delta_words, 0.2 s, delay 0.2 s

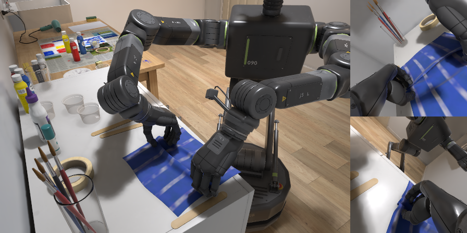R -58 467 550, 0 100 0, 80 0 60, 27, tips 15 24 124, 21 68 125, 4 65 125, -12 60 122, -28 65 109. L 57 467 392, 0 100 0, 80 1 60, 18, tips 15 -29 124, 21 -61 126, 4 -61 125, -12 -61 122, -28 -61 109. Camera 482, -2 58 82, 100 4 0

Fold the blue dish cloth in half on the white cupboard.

R left 1 down 4 tipaway 0 close 11t501506500i500495500m500493500r500490500l500490500 L right 1 down 4 tipaway 0 close 16t500492500i500510500m500508500r500508500l500508500
